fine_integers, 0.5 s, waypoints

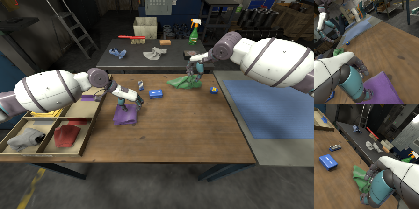R 795 -220 968, 0 0 -100, 91 42 0, 44, tips 21 26 153, 30 90 154, 6 90 154. L 629 149 858, 0 0 -100, -15 99 0, 45, tips 21 -25 154, 30 -91 155, 6 -91 155. Base. Head 0 50. Camera 204 0 1411, 64 0 -77, 0 -100 0
79458,-21959,96815,16955,26417,-42,4383,2130,2582,15296,3003,9000,15435,591,9010,15442,62871,14910,85850,2328,-31292,-44,4495,2103,-2530,15353,3010,-9061,15459,576,-9071,15475,0,0,0,10,8794

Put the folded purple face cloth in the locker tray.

79471,-21945,96819,16955,26419,-41,4429,2149,2566,15297,3000,9008,15432,588,9001,15446,62804,14789,83212,2317,-31299,-53,4508,2124,-2570,15357,3007,-9067,15456,579,-9078,15471,3,6,-2,-12,8781
